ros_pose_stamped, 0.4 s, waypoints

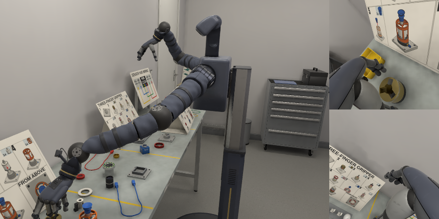R 475 -181 508, 0 0 -100, 100 0 0, 96, tips 15 -12 123, 21 106 124, 4 106 125, -13 107 122, -28 104 102. L 458 789 53, 0 0 -100, -37 -93 0, 78, tips 15 0 125, 24 -93 126, 6 -94 125, -10 -40 66, -21 -39 60. Base. Camera -96 1400 632, 26 -93 -26, -96 -28 2
right_pose: {position: {x: 0.4751, y: -0.1812, z: 0.5079}, orientation: {x: 0.707, y: 0.707, z: 0.000, w: 0.000}}
right_gripper: {position: 0.0960}
right_thumb: {thumb_x: 0.0150, thumb_y: -0.0119, thumb_z: 0.1231}
right_index: {index_x: 0.0211, index_y: 0.1056, index_z: 0.1242}
right_middle: {middle_x: 0.0040, middle_y: 0.1062, middle_z: 0.1253}
right_ring: {ring_x: -0.0125, ring_y: 0.1067, ring_z: 0.1216}
right_little: {little_x: -0.0282, little_y: 0.1044, little_z: 0.1022}
left_pose: {position: {x: 0.4585, y: 0.7888, z: 0.0531}, orientation: {x: -0.983, y: 0.186, z: 0.000, w: 0.001}}
left_gripper: {position: 0.0781}
left_thumb: {thumb_x: 0.0151, thumb_y: -0.0004, thumb_z: 0.1245}
left_index: {index_x: 0.0237, index_y: -0.0932, index_z: 0.1256}
left_middle: {middle_x: 0.0059, middle_y: -0.0938, middle_z: 0.1253}
left_ring: {ring_x: -0.0098, ring_y: -0.0404, ring_z: 0.0663}
left_little: {little_x: -0.0208, little_y: -0.0394, little_z: 0.0597}
base: {forward: 0.0000, left: 0.0000, turn_left: 0.000}

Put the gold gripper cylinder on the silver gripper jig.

right_pose: {position: {x: 0.4752, y: -0.1815, z: 0.5079}, orientation: {x: 0.707, y: 0.707, z: 0.000, w: 0.000}}
left_pose: {position: {x: 0.4584, y: 0.7886, z: 0.0338}, orientation: {x: -0.983, y: 0.186, z: 0.000, w: 0.002}}
left_gripper: {position: 0.0783}
left_thumb: {thumb_x: 0.0153, thumb_y: 0.0003, thumb_z: 0.1243}
left_middle: {middle_x: 0.0059, middle_y: -0.0936, middle_z: 0.1253}
left_ring: {ring_x: -0.0099, ring_y: -0.0404, ring_z: 0.0655}
left_little: {little_x: -0.0205, little_y: -0.0394, little_z: 0.0598}
